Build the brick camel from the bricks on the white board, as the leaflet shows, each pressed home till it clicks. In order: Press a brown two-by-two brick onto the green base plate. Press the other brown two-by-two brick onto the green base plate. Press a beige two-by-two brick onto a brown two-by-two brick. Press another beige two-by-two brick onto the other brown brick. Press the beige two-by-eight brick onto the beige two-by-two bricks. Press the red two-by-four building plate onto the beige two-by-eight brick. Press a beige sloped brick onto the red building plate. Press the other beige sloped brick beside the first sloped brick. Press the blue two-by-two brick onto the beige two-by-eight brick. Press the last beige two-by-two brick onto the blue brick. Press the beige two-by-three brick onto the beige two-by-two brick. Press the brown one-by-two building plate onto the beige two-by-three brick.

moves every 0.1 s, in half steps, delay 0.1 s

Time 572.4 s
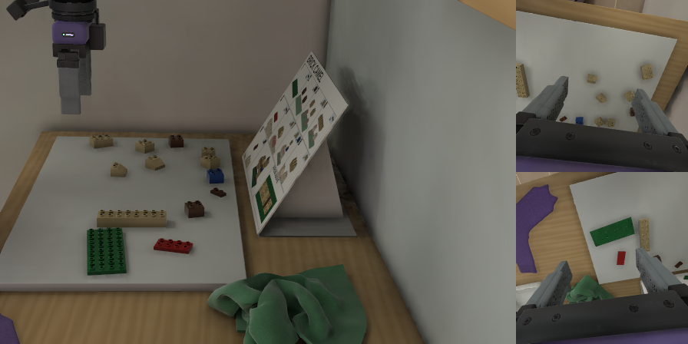C522 R438594548499600501495499600094e377539489 L415606651499600500495500600094e344519620

hold
E501510
E502534
E504564
E505585
E506584
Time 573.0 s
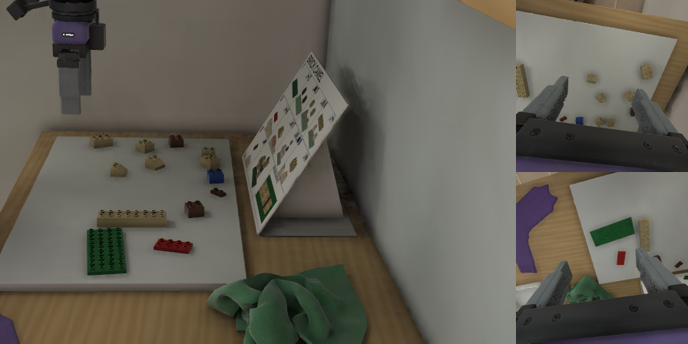C522 R438594548499600501495499600094e377539489 L415606651499600500495500600094e344519620

E504561
hold
hold
hold
hold
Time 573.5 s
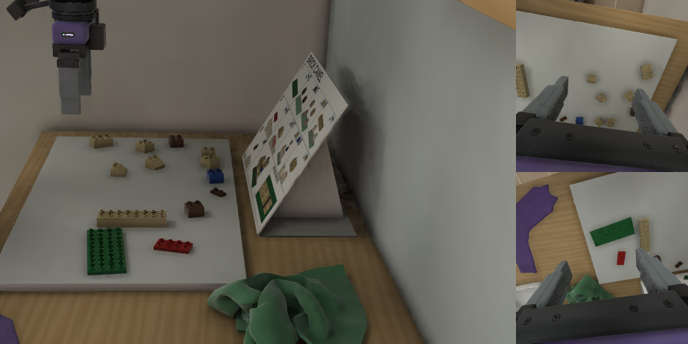C522 R438594548499600501495499600094e377539489 L415606651499600500495500600094e344519620

hold
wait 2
B507500500
B521500500
B537500500
B549500500
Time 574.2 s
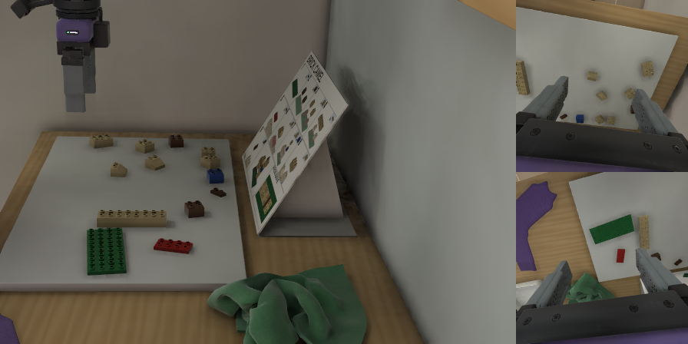C522 R442593549500600501495499600094e381539489 L419605651500600500495500600094e347519620

B555500500
B554500500
B545500501
B531500501
B514500500
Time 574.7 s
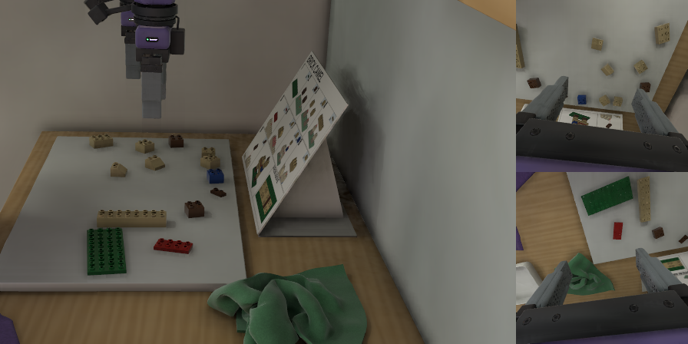C522 R470594550498600501495499600094e406539490 L447607653498600500495500600094e373519622

hold
hold
hold
hold
hold
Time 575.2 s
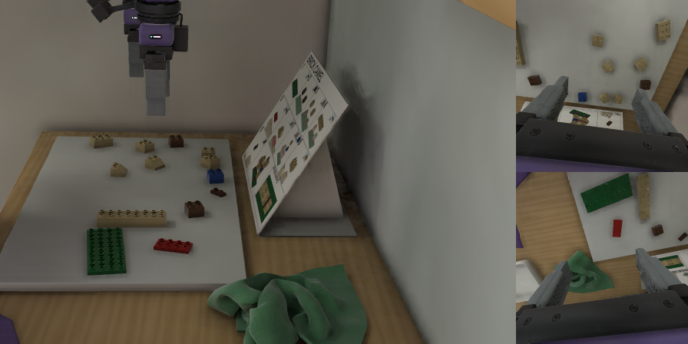C522 R470593550499600501495499600094e410539490 L447606653499600500495500600094e376519622

R499502491500502500500 L504504506
R492500482500504500500 L501508515500498500495
R486500461500510500500 L506518530500496500500
R483502441500514500500 L514532545500494500492
R480504414500522500500 L523548568500492500500
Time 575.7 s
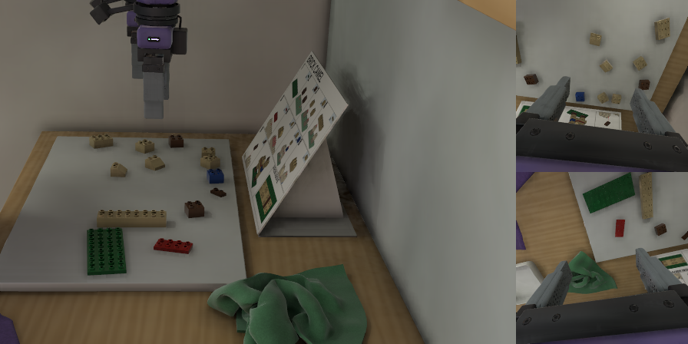C522 R470594547499600501498499600094e409538488 L448608656499600500494500600082e378520623

R472508394500528500500 L527558584500490500493
R468510380500532500500 L528566595500488500500
R465512377499532502500 L531568598501488498493
R464514375499534502500 L532570601501486498500
R464514375499534502500e438506412 L532570601503488499494
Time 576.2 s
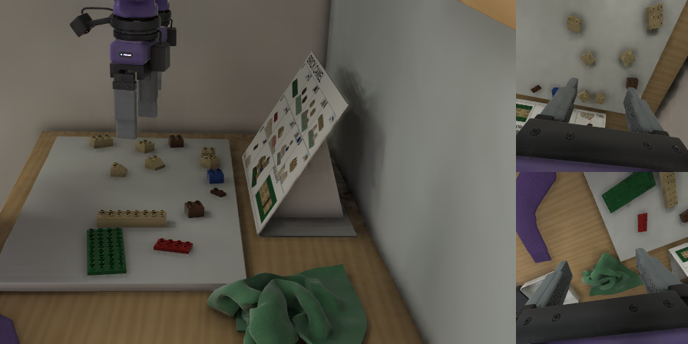C522 R465596526500600502516498599094e402537471 L453619672498600499487500599069e388526633

R464514375499534502500 L531570602503486499500
R466512375499534502500 L530570602503486499493
R466512373499534502500 L526576594501486498500
R470512375497532501500 L522584580501488498496
R474512389497530501500e448536433 L515588559501490498500
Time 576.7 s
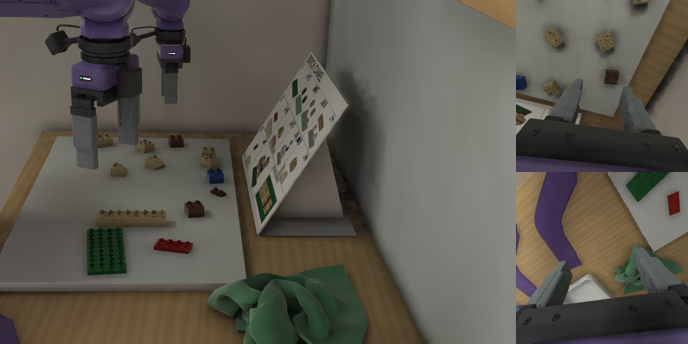C522 R458598501500600502538498592094e389540453 L459633691498600500478500598052e398539646

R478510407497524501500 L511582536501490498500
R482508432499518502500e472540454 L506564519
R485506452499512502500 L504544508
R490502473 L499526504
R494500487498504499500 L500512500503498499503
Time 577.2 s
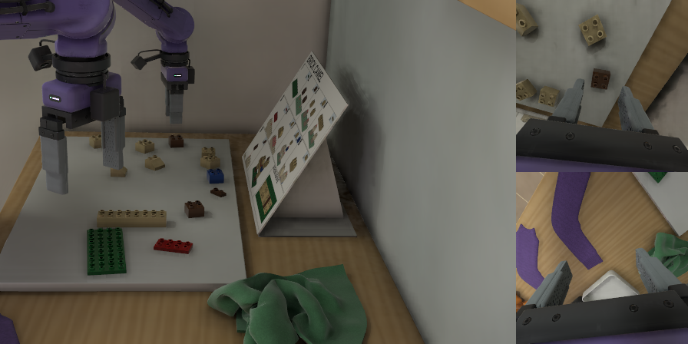C522 R454600485500600502551498586094e381547442 L461647697499600499473500596052e404550653

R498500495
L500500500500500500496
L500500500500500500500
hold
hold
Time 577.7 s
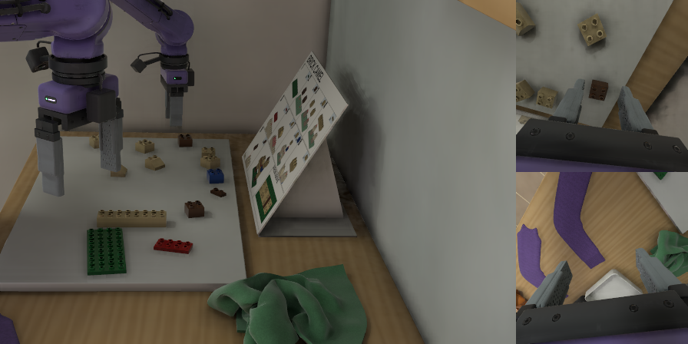C522 R454600484500600502552499586094e380548441 L461648697499600500473500596051e404551653

hold
hold
L504500501500502500500
L508500503500504500500
L518500504500508500500
L525500507500512500500
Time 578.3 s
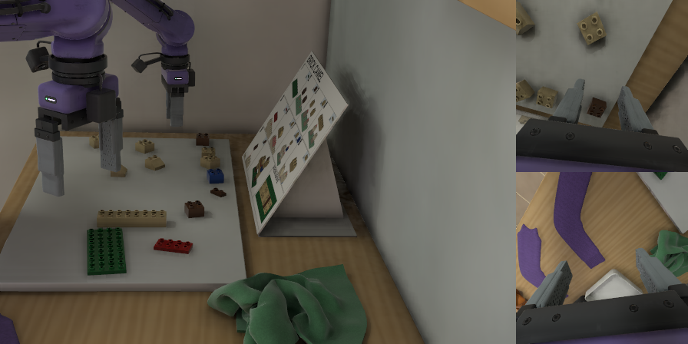C522 R454600484500600501552499586094e380548441 L462648698499600500474500596051e404551653

L538502512500516500500
L548504515500520500500
L555506518500524500500
L557508518500526500500
L553514517500522500500
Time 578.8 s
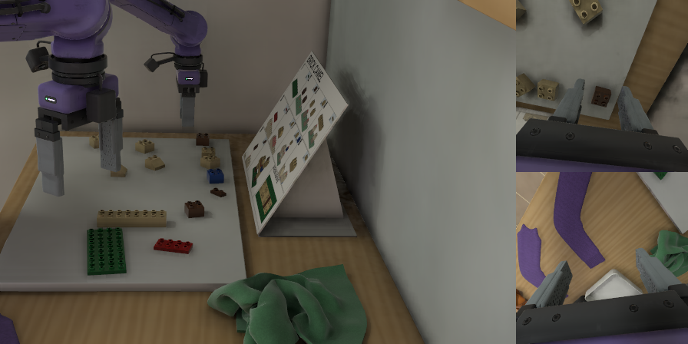C522 R454600484500600502552499586094e380548441 L470648700499600500486500599051e407558655

L548524515501518498500
L535536510
L521548505501506498500
L509548503
L502544501
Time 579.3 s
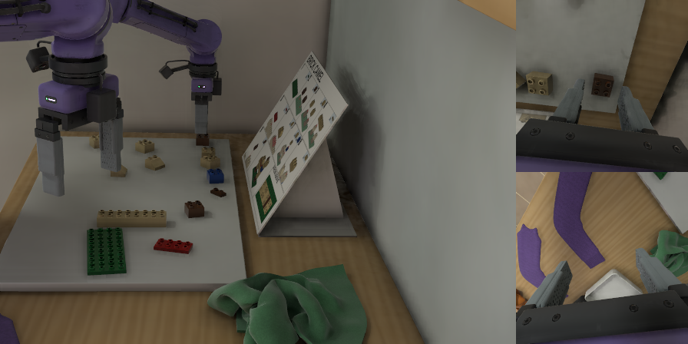C522 R454600484500600502552499586094e380548441 L477654702499600500496500600051e411573658

L500534500
L501524498
hold
hold
hold
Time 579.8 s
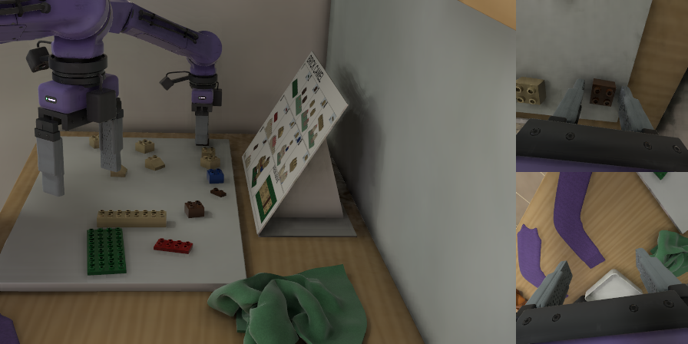C522 R454600484500600501552499586094e380548441 L477660702499600500496500600051e412578658

hold
L498500499500500500460
L498500499500500500460
L500500500500500500464
hold
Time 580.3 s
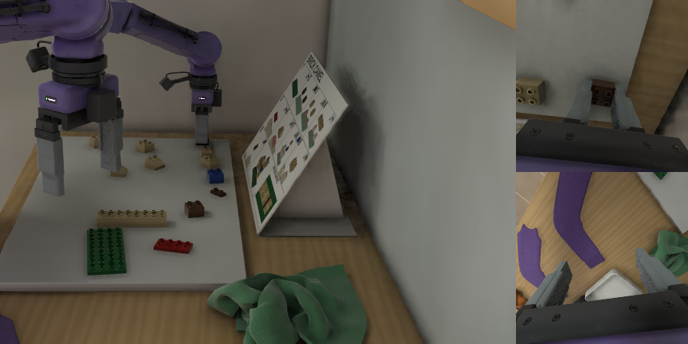C522 R454600484500600501552499586094e380548441 L477660702499600500496500600031e412578658

hold
hold
L499492502
L500484500
L500464500
L501444498
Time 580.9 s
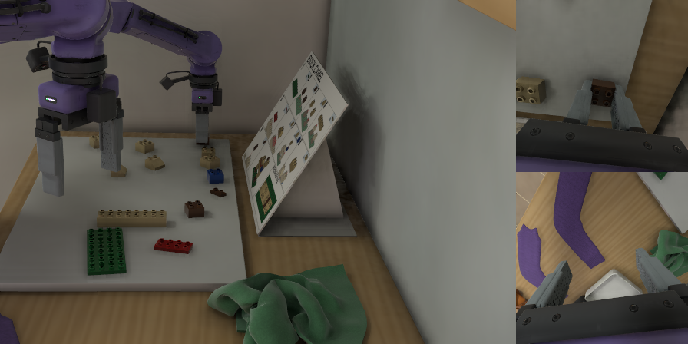C522 R454600484500600501552499586094e380548441 L477660702499600500496500600031e412577658

L498416493500504500500
L495400483500510500500
L488406457499520502500
L482426432499526502500e481396459
L473456408499532502500
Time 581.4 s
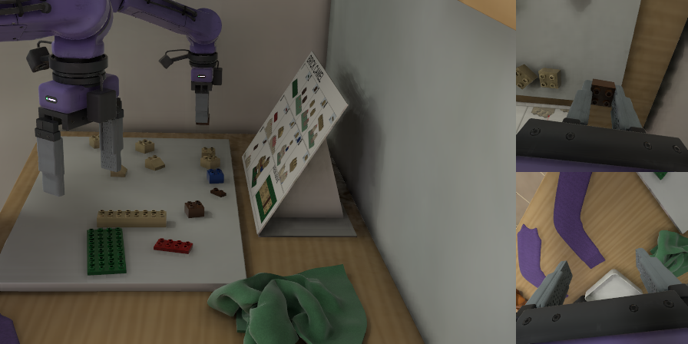C522 R454600484500600501552499586094e380548441 L477645700500600501500499600031e410565656

L470478394499534502500
L464492387499536502500
L462496385500536500500
L463498383500536500500
L464498381500536500500
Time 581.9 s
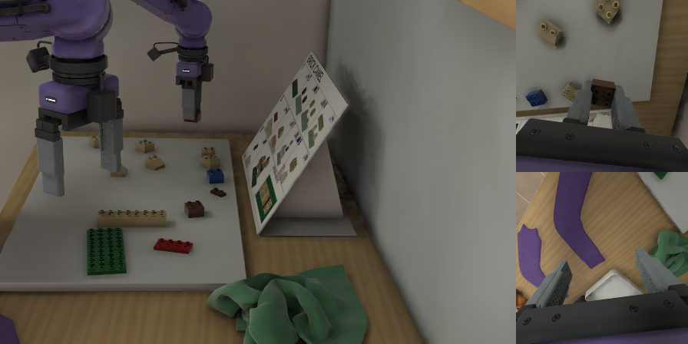C522 R454600484500600501552499586094e380548441 L472639680499600501522499597031e405547646

L466500380499536502500
L468500380499536502500
L469502379499536502500
L469500379497536501500
L469500379497536501500e477470445
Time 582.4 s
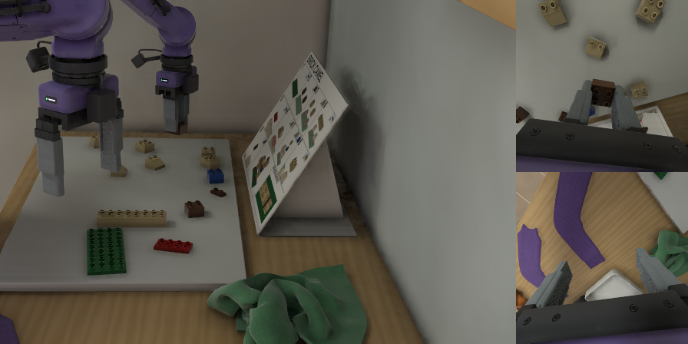C522 R454600484500600501552499586094e380548441 L465639657499600501545499589031e400536636

L468502380498536499500
L468502382500536500500
L469500383500536500500
L469498385499536502500
L467498384499536502500
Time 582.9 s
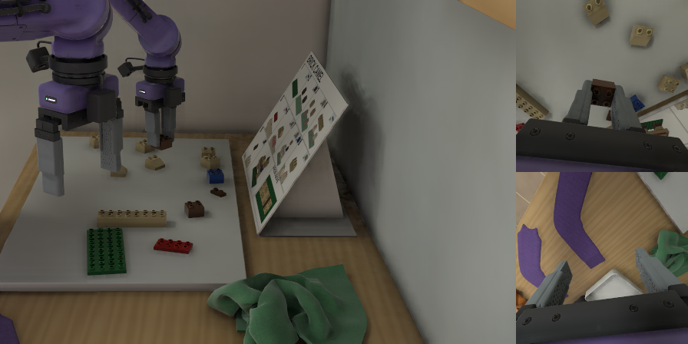C522 R454600484500600501552499586094e380548441 L459640634500600501565499576031e396531625

L466498386499536502500
L467498384500536500500
L467498384498536499500
L468500382498536499500
L468500382497536501500
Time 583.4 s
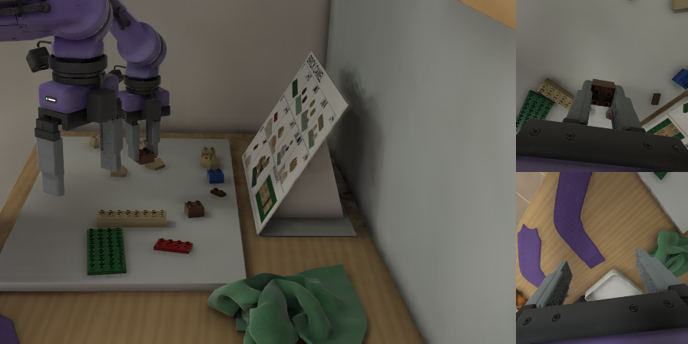C522 R454600484500600501552499586094e380548441 L453639611500600502582499557031e392528616

L470500381499536502500
L470500381499536502500
L470502381500536500500
L469502383498536499500e499506472
L468506387498534499500e510510484
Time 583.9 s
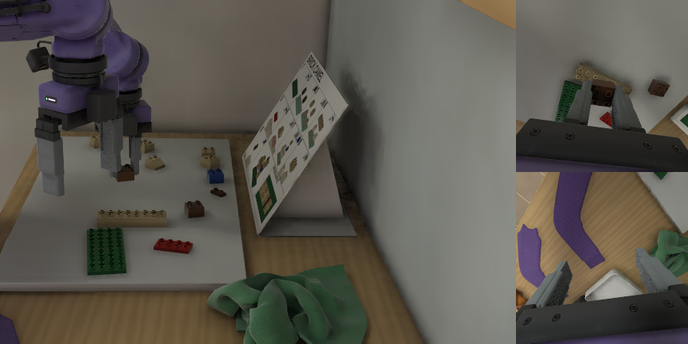C522 R454600484500600501552499586094e380548441 L447639588500600502593500536031e390527608

L470526398498524499500e526520486
L475552415e538532482
L485570441500506500500
L493574466e545542486
L496560486
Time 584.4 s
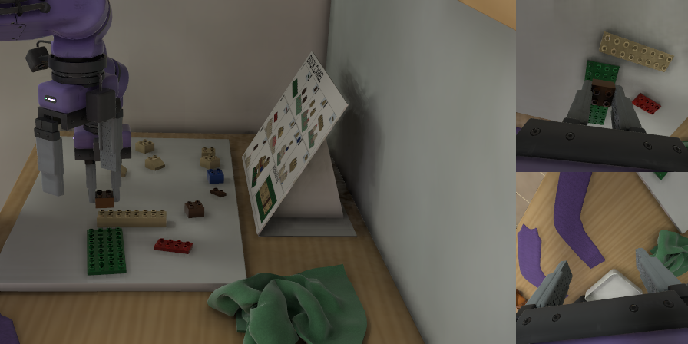C522 R454600484500600501552499586094e380548441 L442645569500600502598500521031e394532603

L499544497
L499524502498500499500
hold
hold
hold
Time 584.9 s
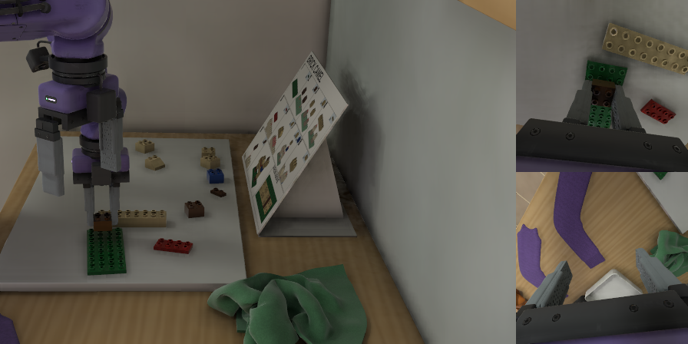C522 R454600484500600501552499586094e380548441 L442654568500600501598500520031e399536602

hold
L501506503
L503512503
L503516503
L503518503
L501514503
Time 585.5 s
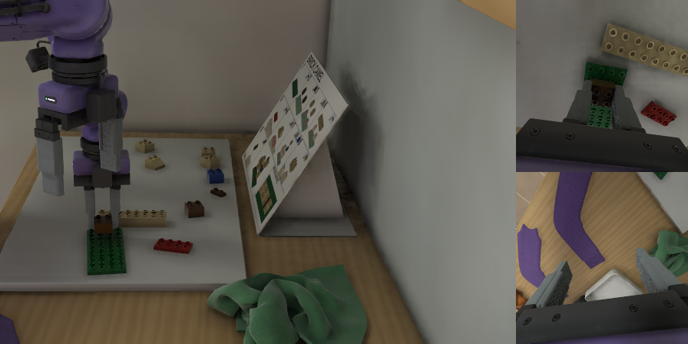C522 R454600484500600501552499586094e380548441 L442655568500600501598500520031e400537602

L501510503
L501506503
hold
hold
hold
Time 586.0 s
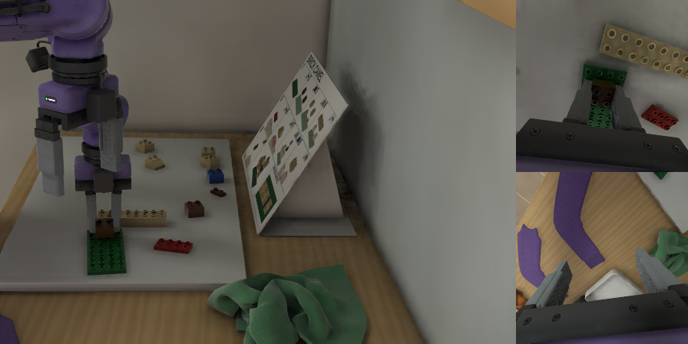C522 R454600484500600501552499586094e380548441 L442658568500600501598500520031e401538602

L500500500500498500500
L501500503
L501502503
L501504503
L500506500
L501508498
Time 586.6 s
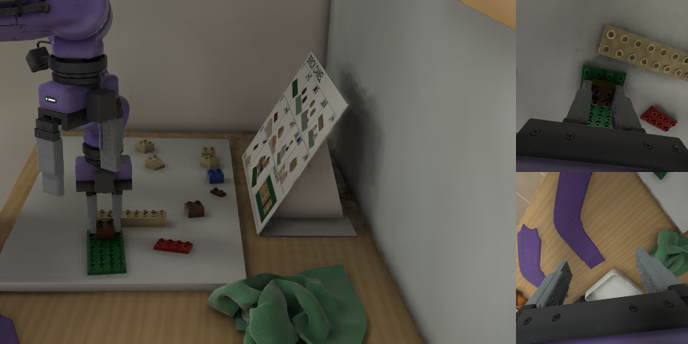C522 R454600484500600501552499586094e380548441 L442658569500600501598500521031e401539602

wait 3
L499506497
hold
L498506499
hold
L498510499
hold
L498512499
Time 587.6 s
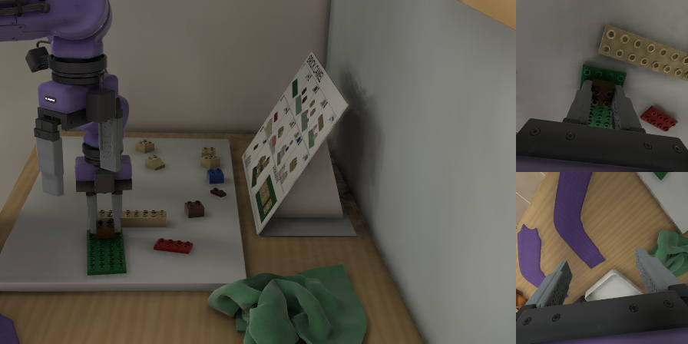C522 R454600484500600501552499586094e380548441 L442658569500600501598499521031e401539602

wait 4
L498510499
L498508499
L499506497
hold
L496506499
hold
L496506501
L497506501
hold
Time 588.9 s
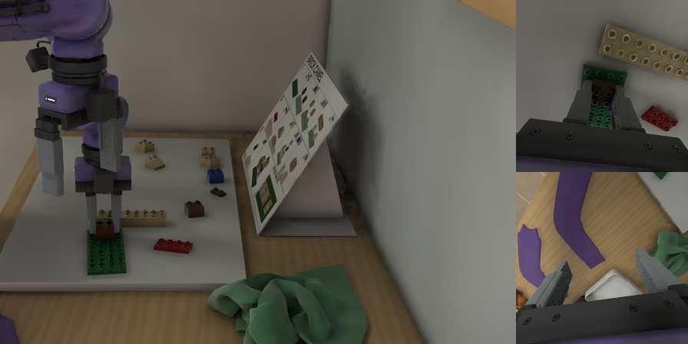C522 R454600484500600501552499586094e380548441 L442658568500600501598499521031e401539602

L499506502
hold
L499508502
hold
L499510502
L499512502
L500512500500502500500
L500514500
hold
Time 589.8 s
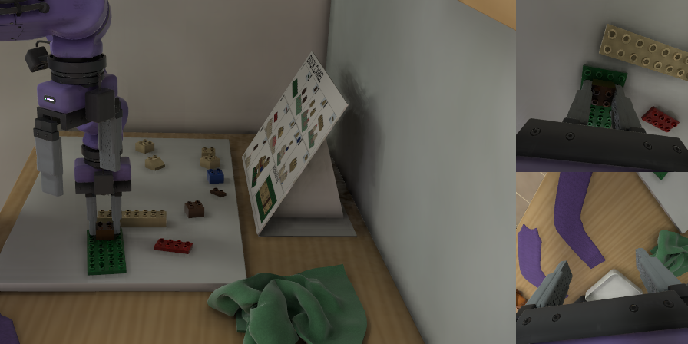C522 R454600484500600501552499586094e380548441 L442659568501600501598499521031e401539602

L500512500498500499500
L500514500
L500516500
L500518500
L500520500500500500500
L499520502
L499522502502500501500
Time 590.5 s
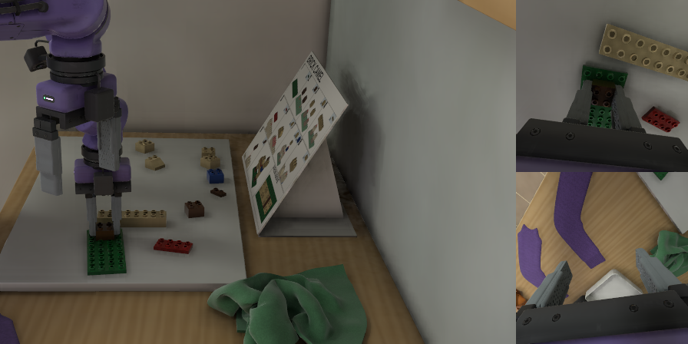C522 R453600484500600501552499586094e380548441 L442659568501600500598499521031e402539602

hold
L499520502503500503500
L504502501500500500500
hold
hold
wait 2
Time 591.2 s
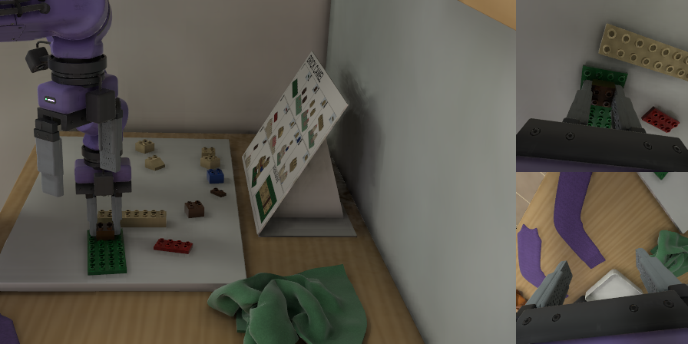C522 R454600484500600502552499586094e380548441 L443659568501600501598499521031e401539602

L500500500
hold
hold
hold
L500500500500500500520
hold
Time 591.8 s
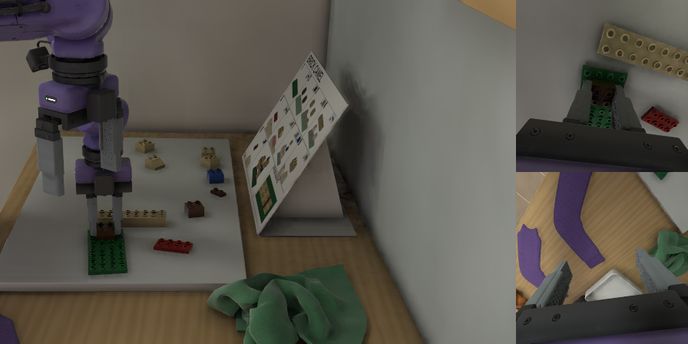C522 R454600484500600501552499586094e380548441 L443659568501600501598499521032e401539602

hold
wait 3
L500494500
L500486500
L500468500
L502452501
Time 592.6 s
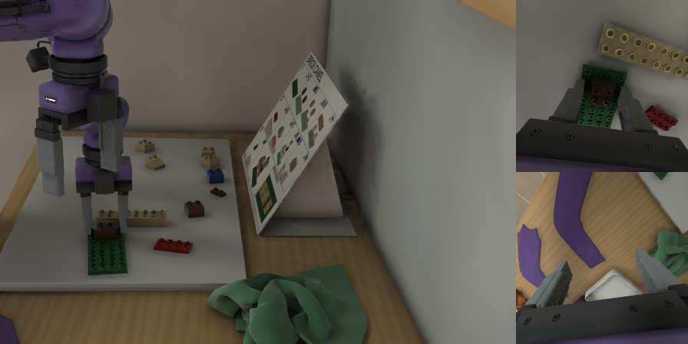C522 R454600484500600501552499586094e380548441 L443658568501600501598499521051e401539602

L511430506500498500500
L520416516
L541424534500496500500
L560442551499494502500
L575470563499492502500
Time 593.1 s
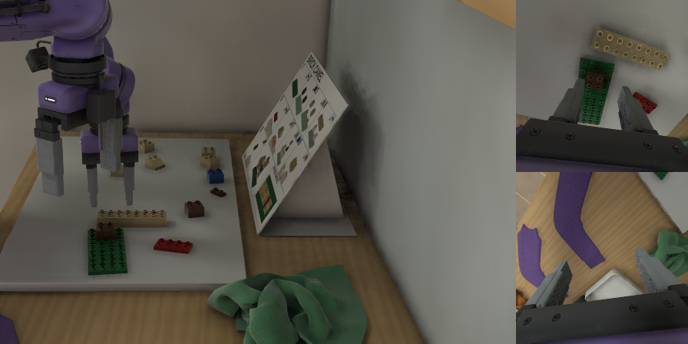C522 R454600484500600502552499586094e380548441 L446645571501600500598499522051e397533607

L582488567499492502500
L583500570502492501500
L583502570502492501500
L586502569501492498500
L588502569501492498500
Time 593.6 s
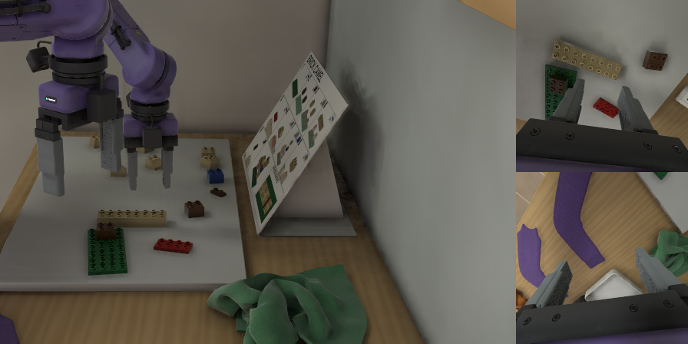C522 R454600484500600502552499586094e380548441 L462642584500600501596500527051e402537615

L585506571501492498500
L580514567500492500500
L563528554
L545538539500494500500
L527538525
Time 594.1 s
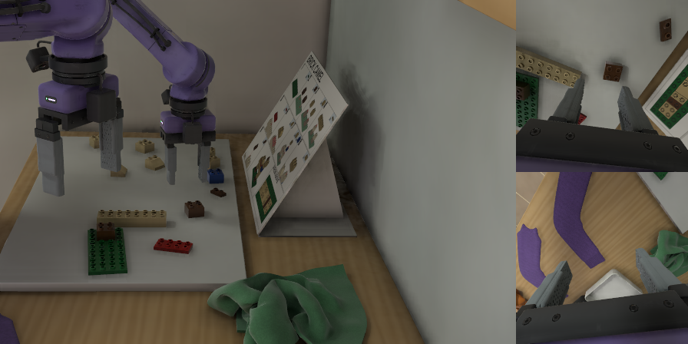C522 R454600484500600501552499586094e380548441 L478645597499600500595500532051e410546621

L513532511
L505520504501500498500
hold
hold
hold
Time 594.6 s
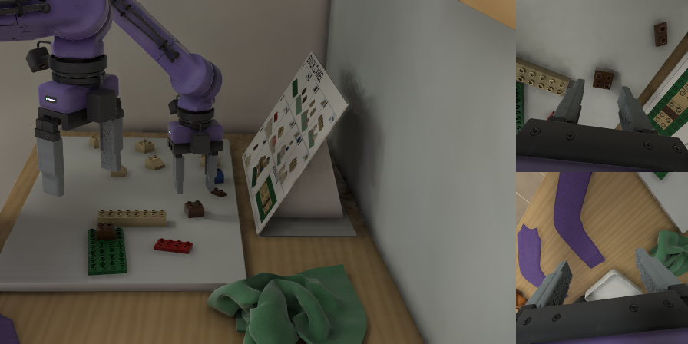C522 R454600484500600501552499586094e380548441 L480650599500600501594500533051e413550621

hold
L501508503
L501518504
L500530506
L500536506
L500542506
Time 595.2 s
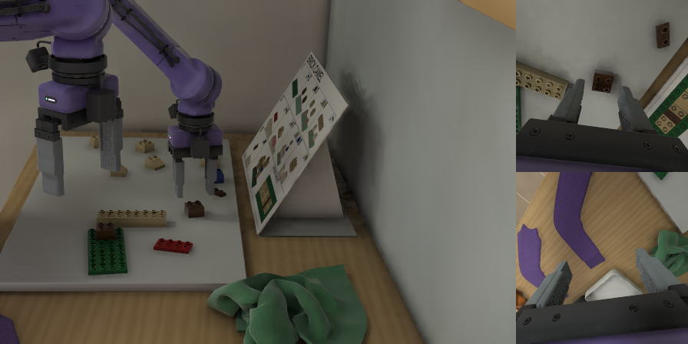C522 R454600484500600501552499586094e380548441 L480653599500600501594500533051e414551621

L501542504
L499534502
L497526501
L500514500
hold
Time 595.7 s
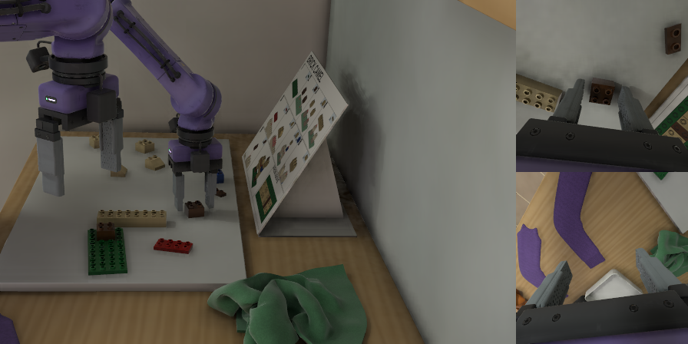C522 R454600484500600501552499586094e380548441 L480660600500600501594500533051e416555621

L500502500
hold
hold
L500500500500500500460
L500500500500500500460
L500500500500500500467
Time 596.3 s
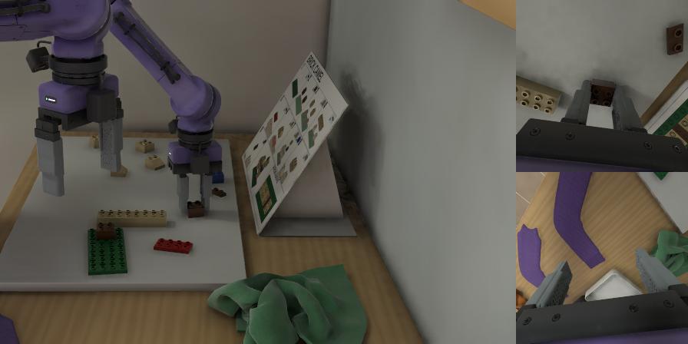C522 R454600484500600501552499586094e380548441 L480660600500600501594500533031e416556621

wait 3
L500492500
L498482499
L498462499
L496442499
L489420490500502500500
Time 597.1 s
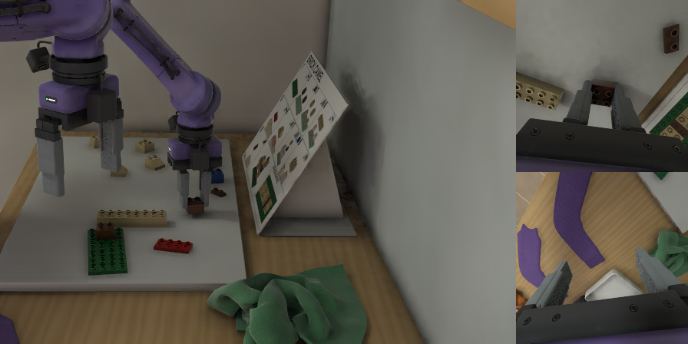C522 R454600484500600501552499586094e380548441 L480657600500600501594500533031e415554621

L479408476
L465422449500504500500
L450446427501506503500
L440474406501508503500
L436488401
